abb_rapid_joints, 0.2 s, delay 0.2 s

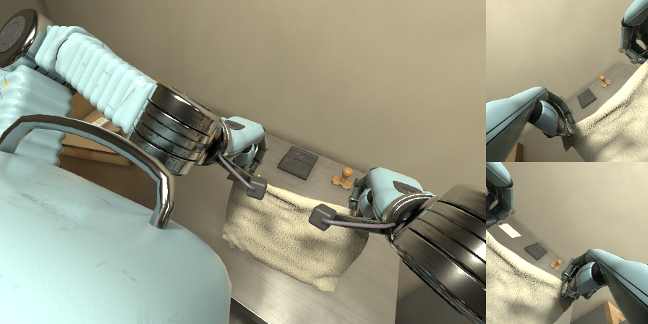R joints 85 87 -31 138 82 -91 69, 443 -168 1144, 1 0 -100, 100 7 1, 0, tips 16 83 125, 25 97 127, 7 97 127, -11 93 123, -28 95 106. L joints 120 63 -64 135 81 -100 101, 429 46 1145, 2 0 -100, -100 -7 -2, 0, tips 16 -82 125, 24 -97 126, 6 -98 126, -11 -96 122, -27 -99 107. Torso joints 332. Camera 135 -91 1462, 66 33 -68, 51 -85 9
T_ROB_R: MoveAbsJ [84.6,87.0,-31.0,138.1,82.2,-91.0,68.9], vmax, fine, tool0;
T_ROB_R: g_MoveTo 0.0;
T_ROB_R: Set_thumb [16.2,83.1,125.1];
T_ROB_R: Set_index [24.5,96.9,126.6];
T_ROB_R: Set_middle [6.7,97.3,127.1];
T_ROB_R: Set_ring [-11.2,92.5,122.6];
T_ROB_R: Set_little [-27.9,95.0,106.4];
T_ROB_L: MoveAbsJ [120.0,62.7,-64.3,135.4,81.4,-100.3,101.5], vmax, fine, tool0;
T_ROB_L: g_MoveTo 0.0;
T_ROB_L: Set_thumb [16.3,-81.7,124.5];
T_ROB_L: Set_index [24.3,-96.7,126.5];
T_ROB_L: Set_middle [6.1,-98.5,126.4];
T_ROB_L: Set_ring [-11.3,-95.9,122.3];
T_ROB_L: Set_little [-27.4,-98.7,106.5];
Set_torso [332.5];

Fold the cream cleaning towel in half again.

T_ROB_R: MoveAbsJ [80.2,68.4,-46.8,111.3,59.4,-79.1,55.9], vmax, fine, tool0;
T_ROB_R: Set_thumb [17.1,87.3,123.5];
T_ROB_R: Set_index [24.1,93.4,125.8];
T_ROB_R: Set_middle [5.8,95.2,126.4];
T_ROB_R: Set_ring [-11.3,93.1,122.7];
T_ROB_R: Set_little [-27.8,95.5,106.4];
T_ROB_L: MoveAbsJ [106.1,58.1,-75.6,111.4,60.2,-82.1,83.7], vmax, fine, tool0;
T_ROB_L: Set_thumb [16.5,-82.8,124.1];
T_ROB_L: Set_index [24.2,-95.7,126.3];
T_ROB_L: Set_middle [6.1,-98.7,126.3];
T_ROB_L: Set_little [-27.4,-98.5,106.5];
Set_torso [331.5];
